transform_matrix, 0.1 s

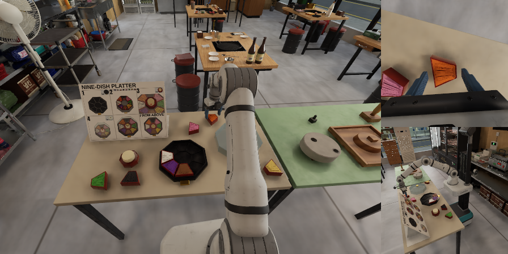R 723 -97 848, 1 0 -100, 26 -97 0, 74. Base. Camera 4 139 1486, 70 -10 -70, -14 -99 0
matrix: 0.965 0.262 0.006 0.723 0.262 -0.965 0.003 -0.097 0.006 -0.002 -1.000 0.848; gripper: 0.074
base: 0.000 0.000 0.000

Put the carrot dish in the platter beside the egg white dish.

matrix: 0.965 0.262 -0.003 0.723 0.262 -0.965 0.004 -0.098 -0.002 -0.005 -1.000 0.833
